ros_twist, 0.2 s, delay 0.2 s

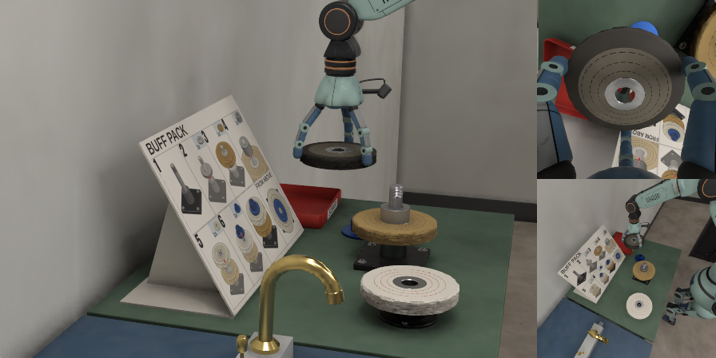R 531 91 160, 0 0 -100, -13 99 0, 142, tips 0 -82 145, 68 38 147, -68 38 147. Base. Camera -141 1644 580, 45 -85 -27, -88 -47 1

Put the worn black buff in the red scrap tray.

twist: {linear: {x: 0.189, y: -0.076, z: -0.113}, angular: {x: 0.01, y: -0.01, z: -0.59}}
gripper: {position: 0.128}
thumb: {thumb_x: 0.000, thumb_y: 0.000, thumb_z: 0.000}
index: {index_x: 0.000, index_y: 0.000, index_z: 0.000}
middle: {middle_x: 0.000, middle_y: 0.000, middle_z: 0.000}
cmd_vel: {linear: {x: 0.000, y: 0.000}, angular: {z: 0.00}}
